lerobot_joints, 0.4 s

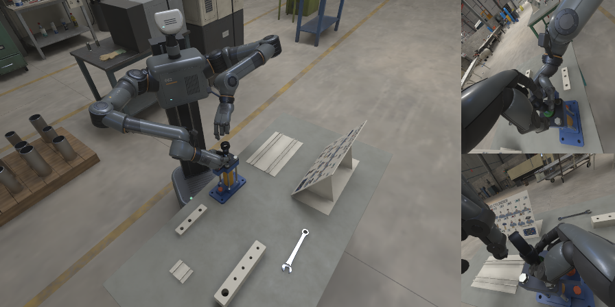R joints 80 57 -84 103 125 -23 36, 565 49 1013, -42 72 -55, 90 41 -15, 8, tips 16 29 123, 25 62 124, 6 45 63, -14 43 56. L joints 96 78 -83 132 78 -52 48, 517 59 1106, 1 -1 -100, -81 58 -1, 25, tips 17 -17 124, 26 -75 125, 6 -44 75, -13 -41 66. Torso joints 663. Base. Camera 1347 -204 1839, -67 24 -70, 39 92 -6
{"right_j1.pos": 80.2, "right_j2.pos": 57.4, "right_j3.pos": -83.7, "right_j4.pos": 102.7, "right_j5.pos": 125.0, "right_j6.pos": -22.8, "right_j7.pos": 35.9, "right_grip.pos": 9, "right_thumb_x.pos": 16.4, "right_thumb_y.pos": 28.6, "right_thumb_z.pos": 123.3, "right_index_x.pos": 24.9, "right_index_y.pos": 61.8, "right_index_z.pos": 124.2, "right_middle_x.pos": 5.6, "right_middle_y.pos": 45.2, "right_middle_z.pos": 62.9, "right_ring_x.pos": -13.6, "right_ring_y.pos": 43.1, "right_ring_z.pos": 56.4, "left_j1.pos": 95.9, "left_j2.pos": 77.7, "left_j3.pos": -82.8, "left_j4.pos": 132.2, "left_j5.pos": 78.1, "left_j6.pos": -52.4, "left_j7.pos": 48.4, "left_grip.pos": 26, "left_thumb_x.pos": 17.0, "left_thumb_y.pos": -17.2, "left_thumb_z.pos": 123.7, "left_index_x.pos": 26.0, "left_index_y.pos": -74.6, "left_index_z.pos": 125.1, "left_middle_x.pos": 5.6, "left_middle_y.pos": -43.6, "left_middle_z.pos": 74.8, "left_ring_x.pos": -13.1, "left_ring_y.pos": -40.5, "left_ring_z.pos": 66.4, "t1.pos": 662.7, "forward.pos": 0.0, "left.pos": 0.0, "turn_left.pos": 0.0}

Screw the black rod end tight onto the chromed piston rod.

{"right_j1.pos": 80.2, "right_j2.pos": 57.4, "right_j3.pos": -83.7, "right_j4.pos": 102.6, "right_j5.pos": 125.0, "right_j6.pos": -22.7, "right_j7.pos": 36.0, "right_grip.pos": 0, "right_thumb_x.pos": 23.0, "right_thumb_y.pos": 59.3, "right_thumb_z.pos": 111.4, "right_index_x.pos": 22.9, "right_index_y.pos": 34.0, "right_index_z.pos": 110.5, "right_middle_x.pos": 5.6, "right_middle_y.pos": 45.3, "right_middle_z.pos": 62.9, "right_ring_x.pos": -13.5, "right_ring_y.pos": 43.2, "right_ring_z.pos": 56.4, "left_j1.pos": 95.2, "left_j2.pos": 74.5, "left_j3.pos": -81.2, "left_j4.pos": 124.3, "left_j5.pos": 85.3, "left_j6.pos": -49.7, "left_j7.pos": 35.1, "left_grip.pos": 24, "left_thumb_x.pos": 17.0, "left_thumb_y.pos": -18.7, "left_thumb_z.pos": 123.7, "left_index_x.pos": 26.0, "left_index_y.pos": -70.6, "left_index_z.pos": 124.9, "left_middle_x.pos": 5.6, "left_middle_y.pos": -43.5, "left_middle_z.pos": 74.8, "left_ring_x.pos": -13.2, "left_ring_y.pos": -40.5, "left_ring_z.pos": 66.5, "t1.pos": 662.7, "forward.pos": 0.0, "left.pos": 0.0, "turn_left.pos": 0.0}
